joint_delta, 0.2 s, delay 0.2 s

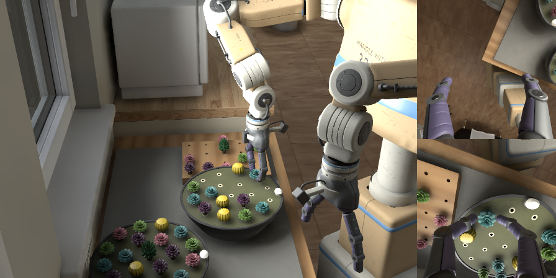R joints 84 33 -116 120 -66 -20 93, 279 -237 111, 1 0 -100, 17 99 0, 36, tips 0 -26 146, 0 27 146. L joints 118 24 -121 96 -69 23 -111, 419 233 299, 0 0 -100, 0 -100 0, 126, tips 0 75 146, 0 -74 147. Torso joints 627. Base. Camera 956 805 982, -39 -76 -53, -88 47 -2

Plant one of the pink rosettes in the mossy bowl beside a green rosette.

R500500500498500501499508t500495500i500504500 L500500500499500500499500 B500500500
